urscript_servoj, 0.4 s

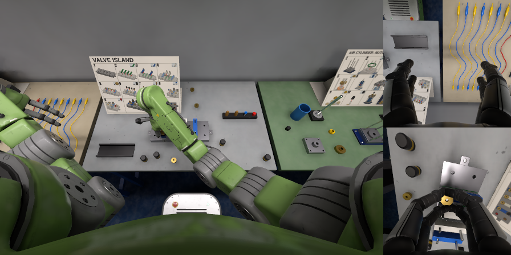R joints -43 22 15 76 121 147 151, 436 140 85, 0 0 -100, 98 22 0, 0, tips 19 -6 148, 18 1 143, -18 7 147, -18 0 143. L joints 50 13 80 23 67 -156 -73, 402 576 252, 0 0 -100, 0 100 0, 126, tips 18 74 147, 18 -74 147, -18 -74 147, -18 74 147. Torso joints 787. Base. Head 0 62. Camera 98 3 764, 47 0 -88, 0 -100 0
servoj([-0.7573, 0.3814, 0.2582, 1.3244, 2.1066, 2.5688, 2.6406]) # right
rq_move(255) # right
set_thumb([0.019, -0.006, 0.148]) # right
set_index([0.018, 0.001, 0.143]) # right
set_middle([-0.018, 0.007, 0.147]) # right
set_ring([-0.018, 0.000, 0.143]) # right
servoj([0.8662, 0.2215, 1.4043, 0.3988, 1.1715, -2.7265, -1.2658]) # left
rq_move(0) # left
set_thumb([0.018, 0.074, 0.147]) # left
set_index([0.018, -0.074, 0.147]) # left
set_middle([-0.018, -0.074, 0.147]) # left
set_ring([-0.018, 0.074, 0.147]) # left
set_torso([0.787])
set_base([0.000, 0.000, 0.0000])
set_head([0.0006, 1.0822])

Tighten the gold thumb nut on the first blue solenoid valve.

servoj([-0.7572, 0.3786, 0.2692, 1.3207, 2.0980, 2.5798, 2.6112]) # right
set_thumb([0.018, 0.003, 0.141]) # right
set_index([0.018, -0.007, 0.138]) # right
set_middle([-0.018, -0.007, 0.138]) # right
set_ring([-0.018, 0.007, 0.138]) # right
set_base([0.000, 0.000, 0.0001])
set_head([0.0001, 1.0810])
